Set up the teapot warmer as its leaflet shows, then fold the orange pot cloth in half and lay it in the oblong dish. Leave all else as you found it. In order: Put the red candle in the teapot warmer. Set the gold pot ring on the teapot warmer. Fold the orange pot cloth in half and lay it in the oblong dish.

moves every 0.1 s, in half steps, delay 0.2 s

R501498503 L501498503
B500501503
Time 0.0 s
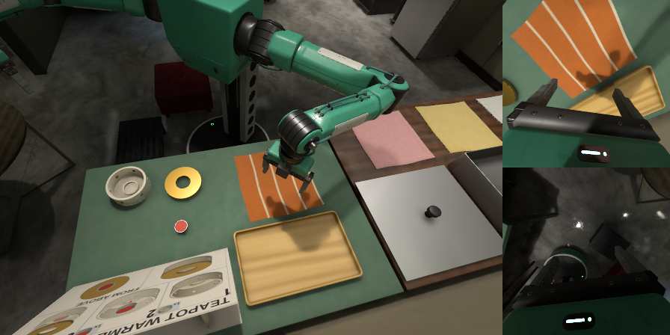C558 R309637408500600500415500553110e311602499 L528651329500600501585501447110e601613383

B501503511
B501506523
B502510535
B502513545
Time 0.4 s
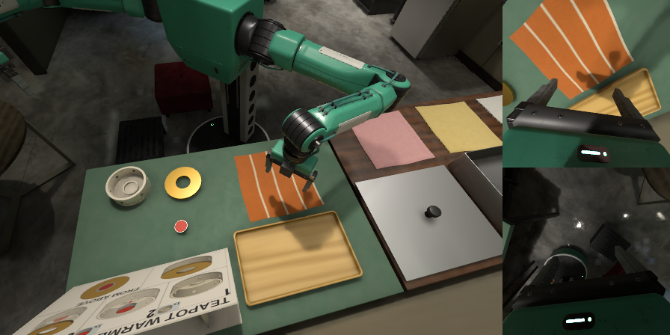C558 R313637401500600500413500550110e311602493 L534651330500600501586500450110e605613387

B502516553
B502518562
B503520569
B503521574
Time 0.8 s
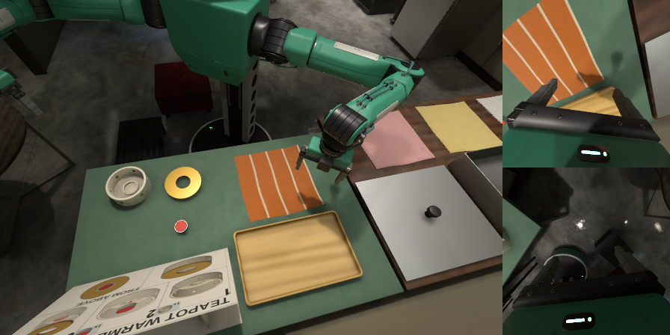C558 R333637373500600500407500536110e317602463 L563651337500600501593501464110e624613405

B503522577
B503523579
B503523578
B502522576
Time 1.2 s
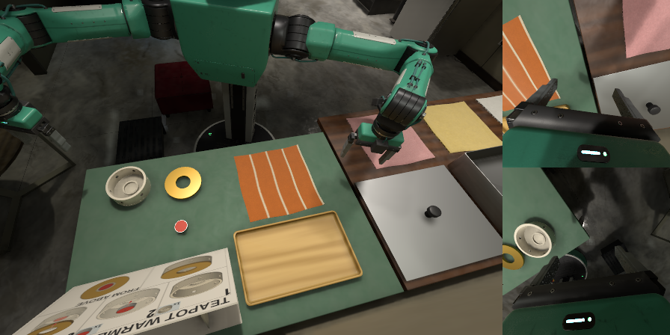C558 R365637342500600500401500516110e329602432 L597651353499600501599501483110e641614427

B502521573
B503519567
B503517560
B502514551
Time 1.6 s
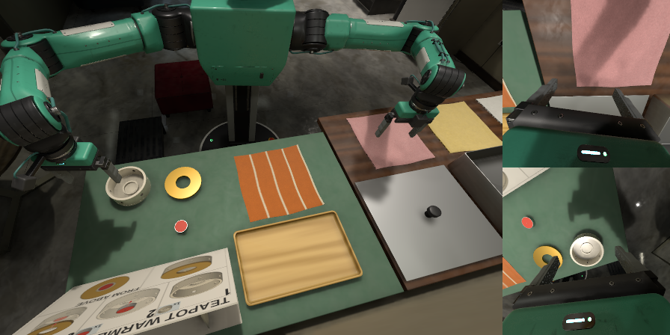C558 R408637316500600500400500494110e352602396 L631651379499600501600501506110e657614462

B502512542
B501509531
B501506520
hold
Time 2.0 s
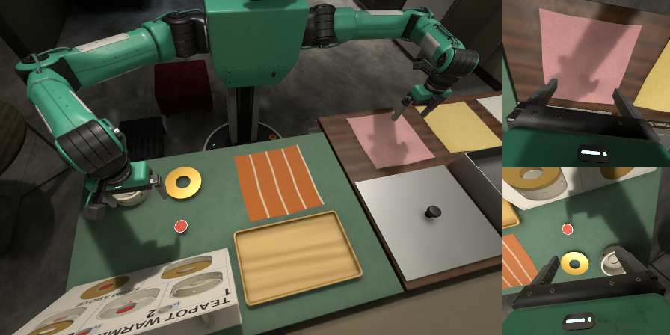C558 R437637305499600500402500480110e373602373 L649651399499600500598501520110e664614487

hold
hold
L499498502
hold
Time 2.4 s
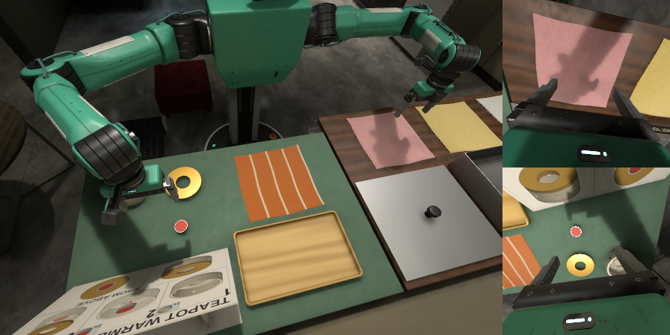C558 R442637303500600500403500477110e378602369 L652651402499600500598501522110e665613492

hold
hold
hold
hold
hold
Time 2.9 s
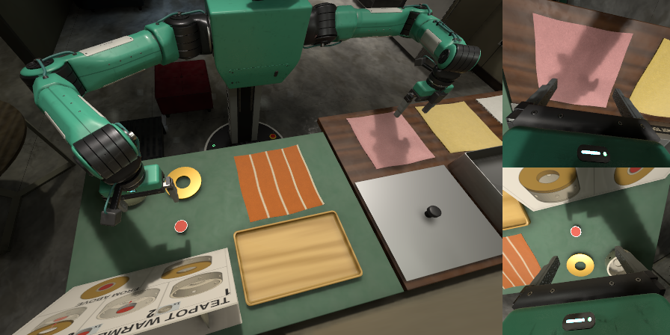C558 R442637303500600500403500477110e378602369 L652651402499600501598501522110e665613492

L499498502500502500500
L496500502
L496500502499502502500
L496502502499504502500
L496502502499506502500
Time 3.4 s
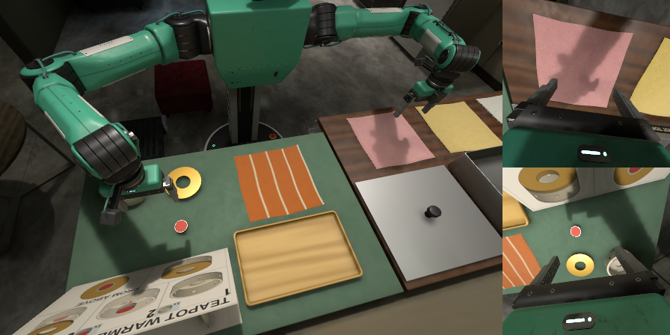C558 R442637303500600500403500478110e378602369 L651652402499600501598501521110e665613492

L496502502499506502500
Re503500495 L494502501499508502500e501508496
L493502500499508502500e500508493
L493502500499510502500e501504496
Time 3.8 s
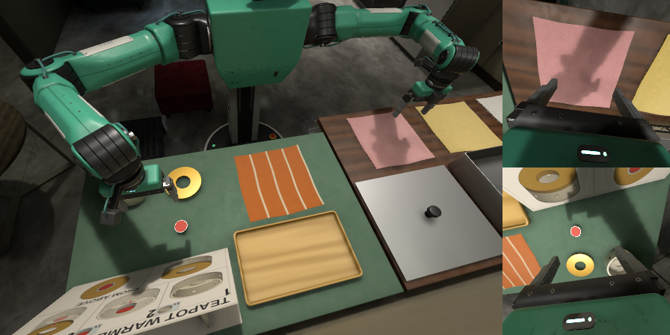C558 R442637303500600500403500478110e378602369 L651653402497600500599503517110e665614493

L492506502499510502500
L490506501499512502500e499510497
L488504499498512503500e500510493
L488504497498514503500e501508496
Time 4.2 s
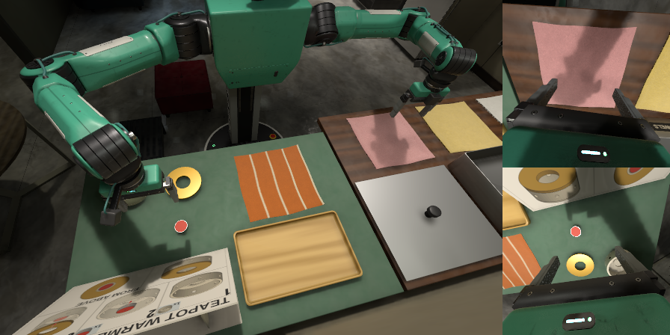C558 R442637303500600500403500478110e378602369 L649654402496600499599504509110e665616492

L485506497499514504500e502508494
L483506496498516503500e501508491
L484508494498516503500e502510494
L483506493497518505500e501508491
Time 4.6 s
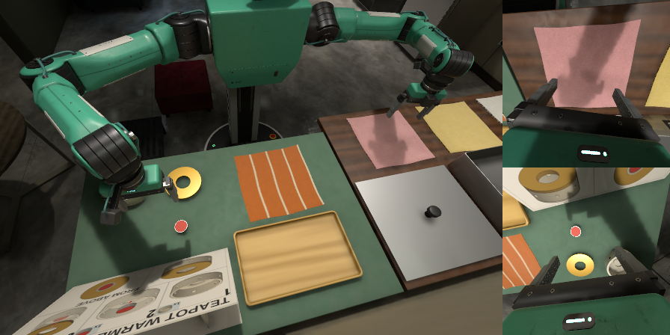C558 R442637303500600500403500478110e378601369 L646655401493600499600507499110e665619491

L481506492497518505500e501508484
L480506491498520503500e502508482
L478504490498520503500e503506485
L475504490495522504500e501504484
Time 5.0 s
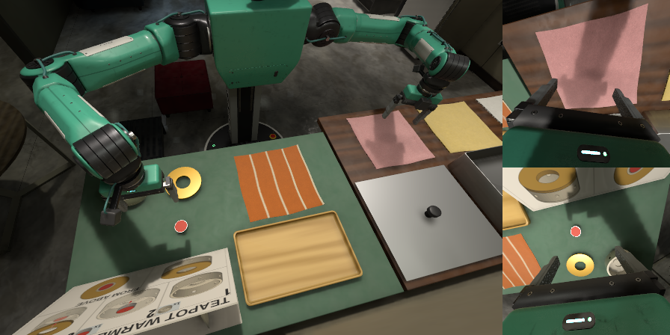C558 R442637303500600500403500478110e378602369 L643657398490599498598510485110e665622489

L473504489495522504500e501510484
L475504488496524502500e502510479
L473502487496524502500e502506475
L473500487496524502500e502506475
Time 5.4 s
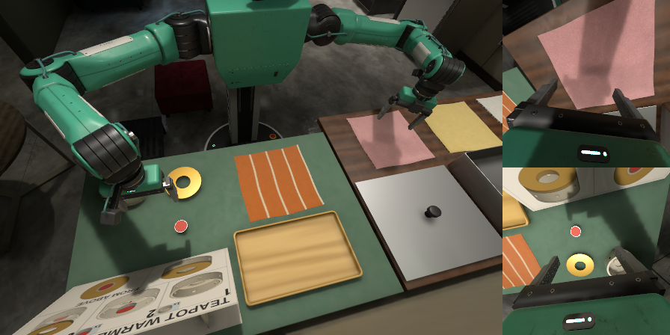C558 R442637303500600500403500478110e378602369 L637658395487599497594512468110e665624486

L471498485496526502500e503506473
L471498485496526502500e502510472
L471498485496526499500e501508469
L472496484496526499500e503500471
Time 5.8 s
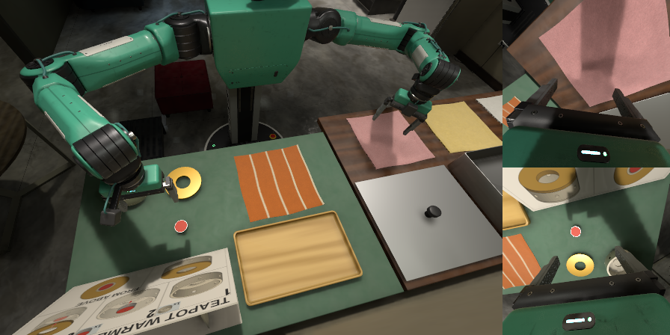C558 R442637303500600500403500478110e378602369 L631659392485599498586512451110e666625481

L474496485496524499500e501502469
L473494487496524499500e502500472
L475494488497526498500e501496467
L476492489497526498500e501494469
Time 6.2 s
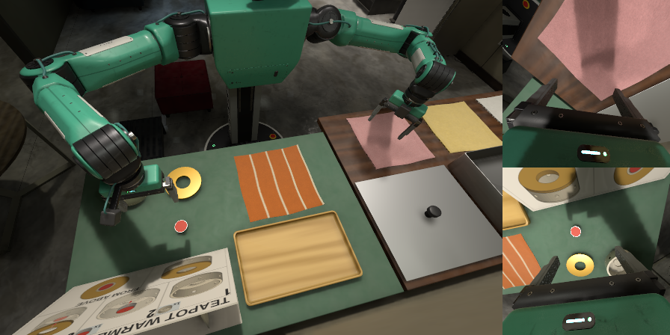C558 R442637303500600500403500478110e378601369 L625658388485599498574510433110e666625474

L476492489497524498500e502492472
L478492490498524496500e501490469
L482490490498522496500e500486468
L484490492498522496500e501482474
